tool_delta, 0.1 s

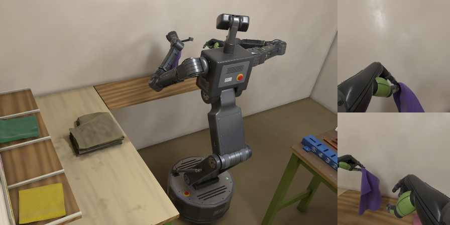R 372 976 2175, -75 63 -19, -46 -29 84, 21, tips 15 21 124, 15 72 125, 7 44 74, -10 40 66, -22 39 59. L 127 917 2157, 7 67 74, 40 66 -63, 0, tips 15 -38 126, 16 -53 126, 6 -45 62, -10 -43 56, -22 -42 51. Base. Camera 1272, 6 59 81, 100 -9 0

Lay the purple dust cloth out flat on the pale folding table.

R506506499501508502500t500500500i500500500m500500500r500500500l500500500 L520484470498504501500t501485495i503515494m500500500r500500500l500500500 B500500500
